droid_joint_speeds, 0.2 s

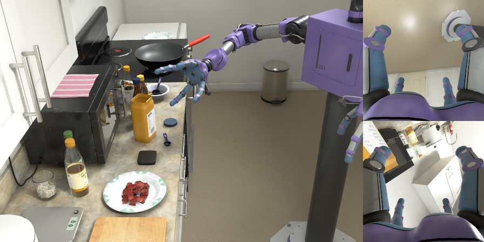R joints -8 73 125 11 -26 54, 666 -365 276, 97 21 -10, 2 35 94, 195, tips 0 -110 179, 110 0 179, 0 109 179, -109 0 179. L joints -1 137 118 156 -81 133, 444 406 289, 0 0 -100, 0 -100 0, 195, tips 0 110 179, 110 0 179, 0 -110 179, -110 0 179. Camera 1510 968 1036, -47 -72 -51, -82 56 -4

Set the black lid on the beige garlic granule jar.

[-0.01, -0.04, 0.03, 0.11, -0.13, -0.06, 0.00, 0.000, 0.000, 0.000, 0.000, 0.000, 0.000, 0.000, 0.000, 0.000, 0.000, 0.000, 0.000, 0.00, 0.00, 0.00, 0.00, 0.00, 0.00, 0.00, 0.000, 0.000, 0.000, 0.000, 0.000, 0.000, 0.000, 0.000, 0.000, 0.000, 0.000, 0.000]
